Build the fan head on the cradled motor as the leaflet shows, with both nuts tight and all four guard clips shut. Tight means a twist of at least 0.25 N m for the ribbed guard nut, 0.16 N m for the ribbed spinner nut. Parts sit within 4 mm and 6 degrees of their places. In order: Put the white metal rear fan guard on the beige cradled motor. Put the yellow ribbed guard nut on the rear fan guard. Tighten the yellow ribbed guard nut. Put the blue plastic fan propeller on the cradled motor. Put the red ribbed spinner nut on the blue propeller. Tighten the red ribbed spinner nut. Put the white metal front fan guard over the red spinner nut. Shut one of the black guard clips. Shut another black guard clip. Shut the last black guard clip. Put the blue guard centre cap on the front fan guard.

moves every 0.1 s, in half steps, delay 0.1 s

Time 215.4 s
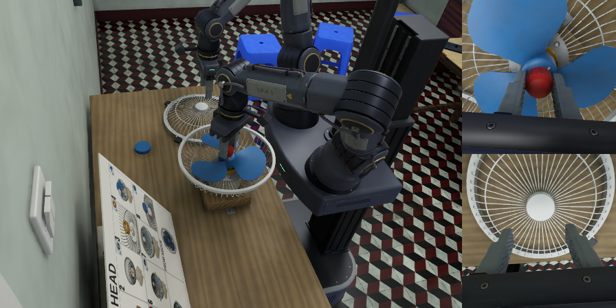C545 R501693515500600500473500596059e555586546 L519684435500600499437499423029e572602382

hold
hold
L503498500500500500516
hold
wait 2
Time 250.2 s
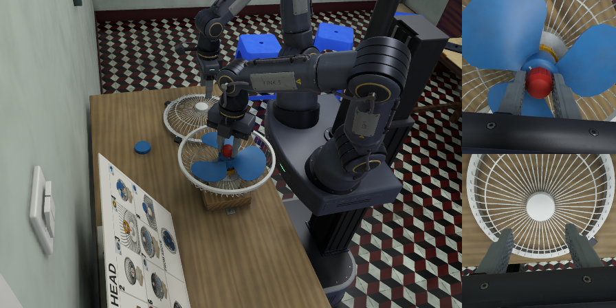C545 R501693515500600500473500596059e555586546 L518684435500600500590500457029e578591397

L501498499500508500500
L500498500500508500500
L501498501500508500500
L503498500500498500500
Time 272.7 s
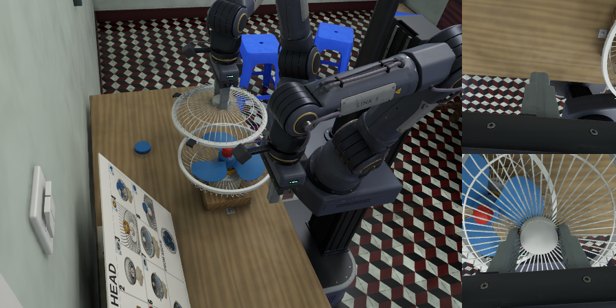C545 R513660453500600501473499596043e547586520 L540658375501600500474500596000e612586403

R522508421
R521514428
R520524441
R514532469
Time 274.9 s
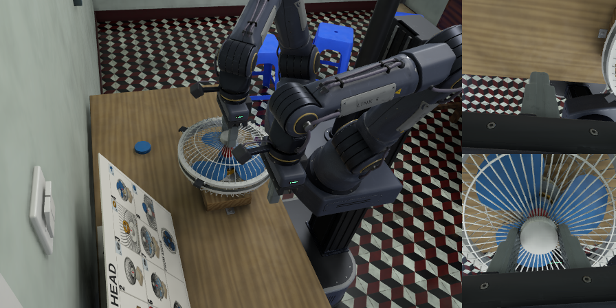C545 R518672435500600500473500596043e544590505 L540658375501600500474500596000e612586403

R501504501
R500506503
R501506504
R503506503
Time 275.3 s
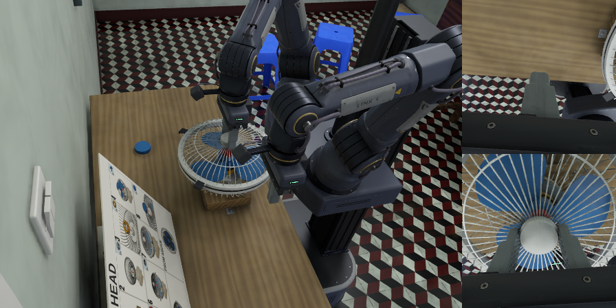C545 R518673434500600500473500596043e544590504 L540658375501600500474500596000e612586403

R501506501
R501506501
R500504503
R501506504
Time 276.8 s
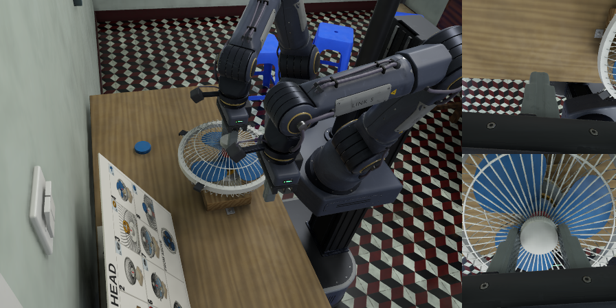C545 R518674434500600500473500596043e544590504 L535658378501600503481497598000e607586401

L438512534510526499500
L435516537510528499500
L438518537513530499500
L445520536513530499500
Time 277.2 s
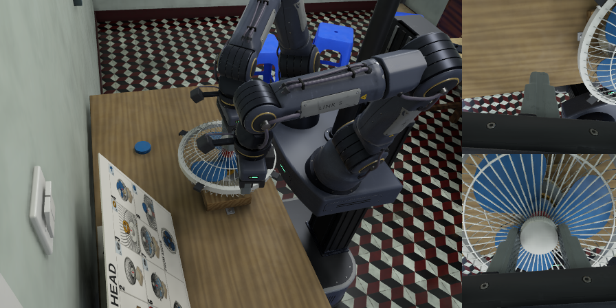C545 R518674434500600500473500596043e544590504 L521661385504599510500490599000e594588396

R503498503 L446524537511530500500
L449528537511530500500
L453530536511530500500
L456530533510528499500
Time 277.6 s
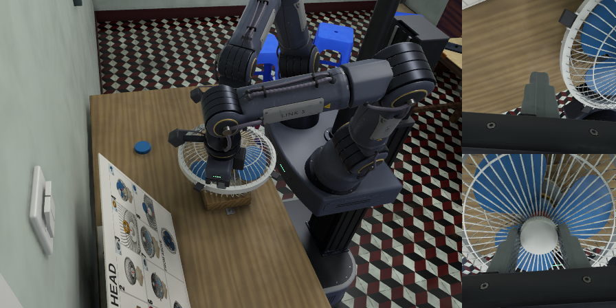C545 R518674434500600500473500596043e544590504 L510667392508598518522481596000e582592392

L459530533510528499500
L465534533511526500500
L469542531513524501500
L477542526511518500500
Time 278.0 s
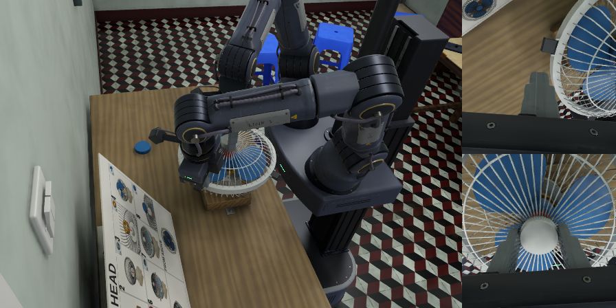C545 R518674434500600500473500596043e544590504 L502675398513596524539473588000e571598389

L483536520508514500500
L492526514504510501500
L496516510
L500506506501502501500
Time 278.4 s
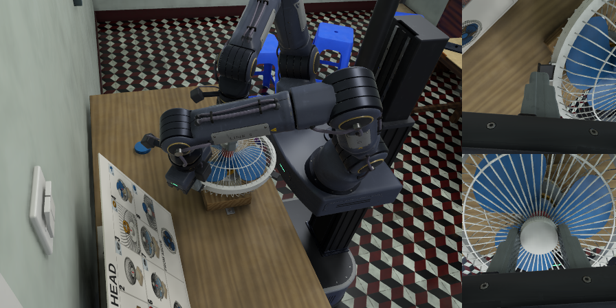C545 R518674434500600500473500596043e544590504 L500681401515595526546470584000e566601388

L500502503
hold
hold
hold
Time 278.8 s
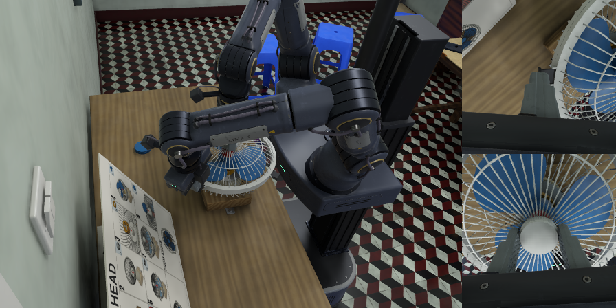C545 R518674434500600500473500596043e544590504 L499682401515595527546469583000e566601388

hold
hold
L501498504
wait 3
L501500501
L501506501
L501508501
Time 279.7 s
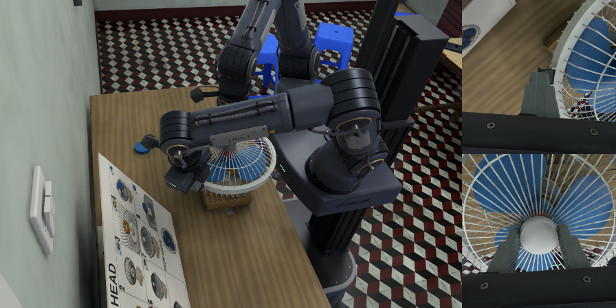C545 R518674434500600500473500596043e544590504 L499682401515595527546469583000e565601388

L503508500
L503508500
L501508501499500499500
L501508501
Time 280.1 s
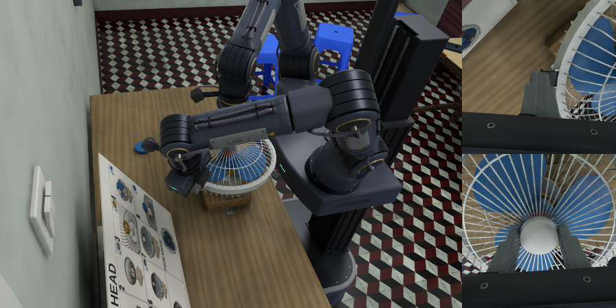C545 R518674434500600500473500596043e544590504 L500684401515595527546469583000e565602388

L501510501
L503510503
L501510504
L503508506
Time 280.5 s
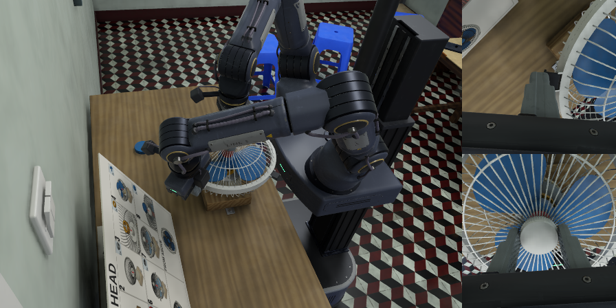C545 R518674434500600500473500596043e544590504 L500686401515595527546469583000e564602387

L504508507
L504506507
L504504507
L504502507
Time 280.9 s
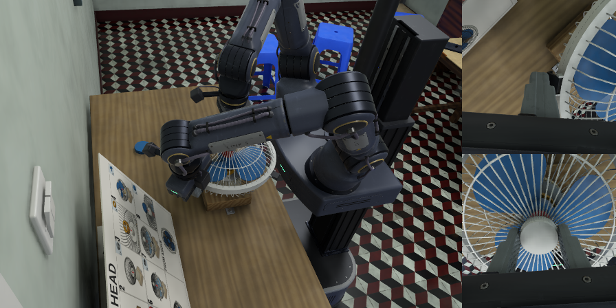C545 R518674434500600500473500596043e544590504 L500688402515595527546469583000e564603387

L504500507
L504500507
L504498507
L504498507
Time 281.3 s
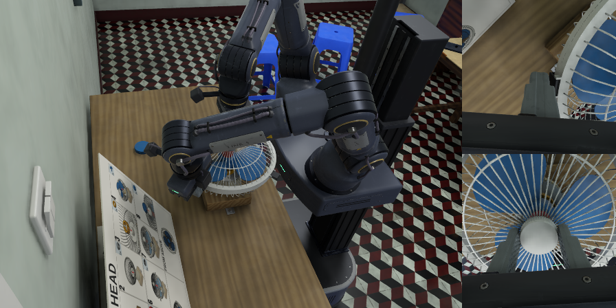C545 R518674434500600500473500596043e544590504 L501689403515595526546469583000e564602388

L504498507
hold
hold
hold
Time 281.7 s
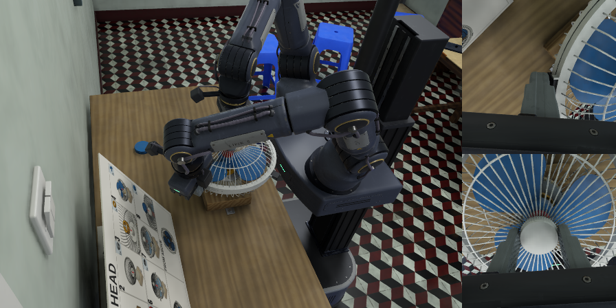C545 R519674435500600501473499596043e544590504 L501689403515595526546470583000e565602388

R501498501500500500500
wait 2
L500498503
L499496499
L493492493503500500500
L490486487
L489478483
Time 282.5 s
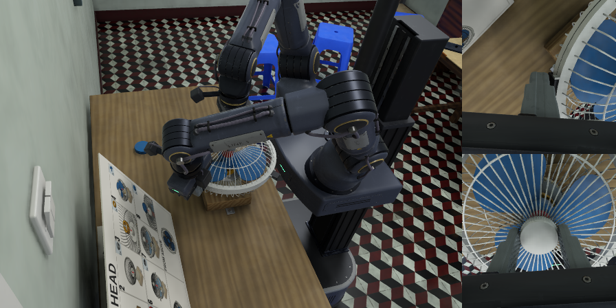C545 R519674434500600500473500596043e544590504 L500687402515595528546468583000e564603387

R500498503 L489472483
L491470486
L494474492
L499478496
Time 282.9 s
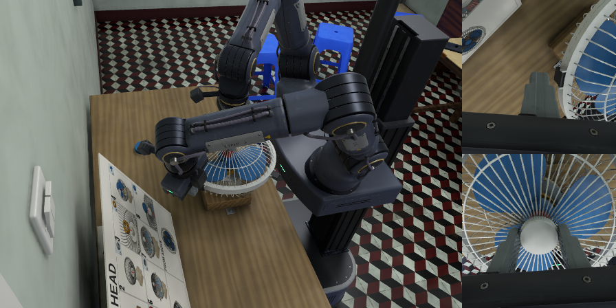C545 R518674434500600500473500596043e544590504 L497682398515595528546468583000e564603387

L500486500
hold
hold
L501498501
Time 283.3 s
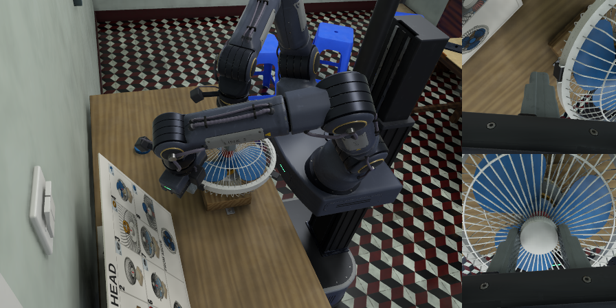C545 R518674434500600500473500596043e544590504 L497680398515595528546468583000e564603387

hold
L504498501
L510496499499500501500
L516494493499498504500
L528492486499498507500
L542492480497500508500
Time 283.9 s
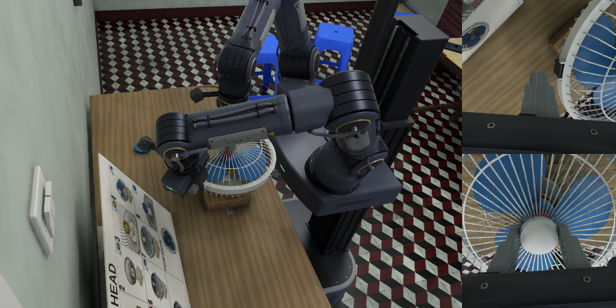C545 R518674434500600500473500596043e544590504 L499680397513595527546470584000e568600387

L564490476496498513500
L578488476496498516500
R503498503 L586490484494498517500
L583492498494498514500
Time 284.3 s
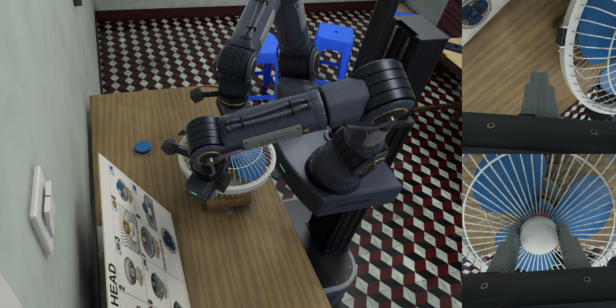C545 R518674434500600501473500596043e544590504 L515678391502597524548478585000e586593390

L586494510493498513500
L591494517493500513500
L586494524494500511500
L578494527496498510500
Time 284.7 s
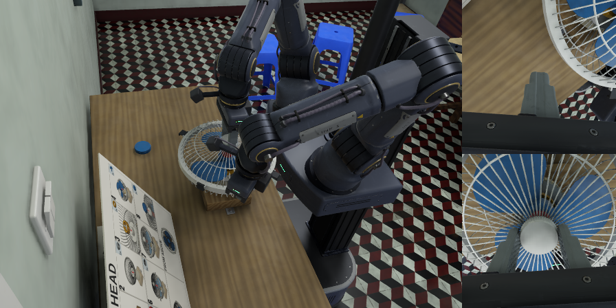C545 R518674435500600500473500596043e544590504 L531677393494598520549485586000e606586400

L572496538493498510500
L569500552492498509500
L561502566492500509500
L550506572493500507500
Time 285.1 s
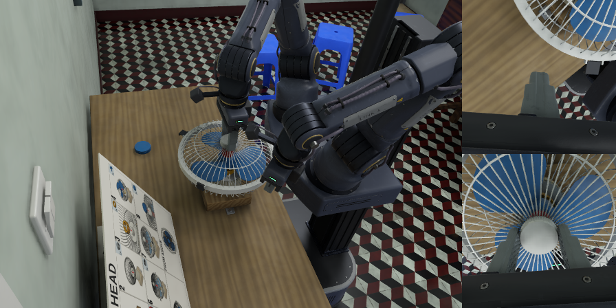C545 R519674435500600500473500596043e544590504 L547677404485598514549495587000e624586413

L533514564494500506500
L519520549496500504500
L509518534497500503500
L503512520
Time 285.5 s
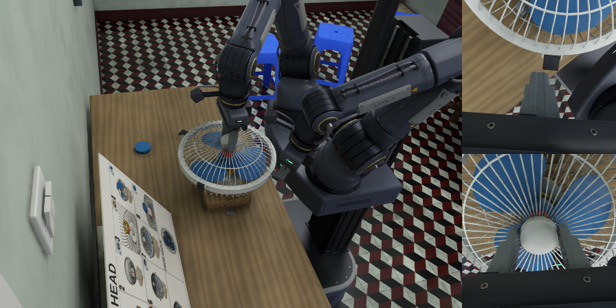C545 R518674435500600500473500596043e544590504 L552680414482598511549499587000e632587417

L501506510
L500500506500500500500
hold
hold
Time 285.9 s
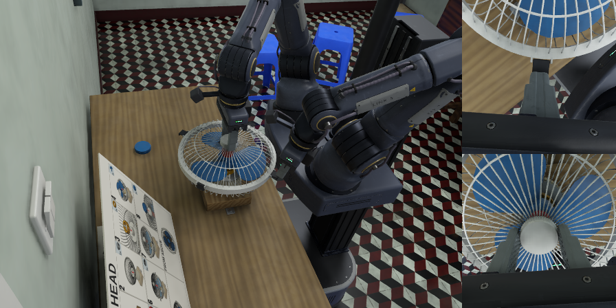C545 R518674435500600500473500596043e544590504 L552681416482598510548500588000e631587417

hold
L501502501
L501504501
L503508503
L503508503
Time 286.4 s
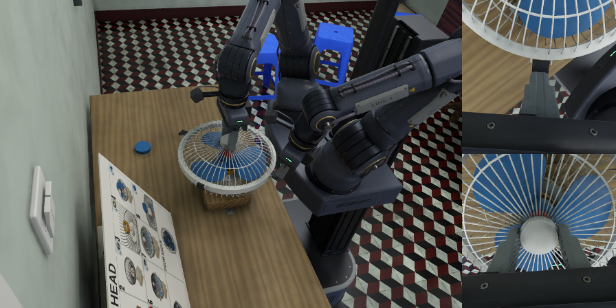C545 R518674435500600500473500596043e544590504 L552682416482598510548500588000e631587416

L503508503
L504506501
L504506501
L503508503
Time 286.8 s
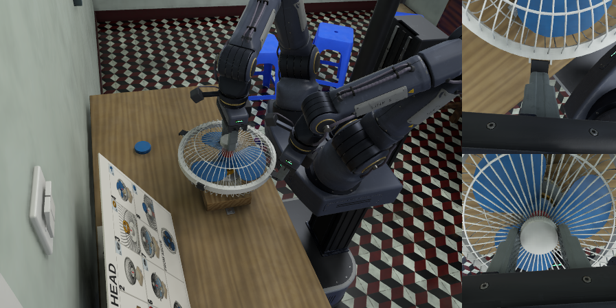C545 R518674435500600500473500596043e544590504 L552684416482598510548500588000e630587416

L500510503
L500510503
L500508503
L499508504
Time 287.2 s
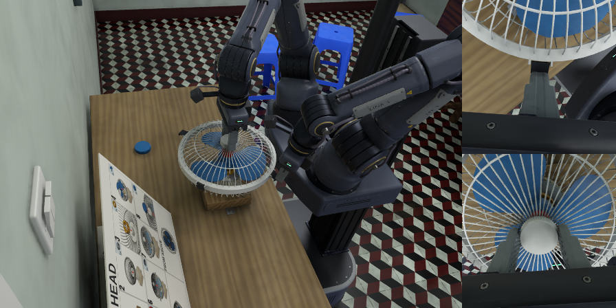C545 R518674435500600500473500596043e544590504 L552686416482598510548500587000e629587415

L496506504
L494504506
L494502506
L494502506
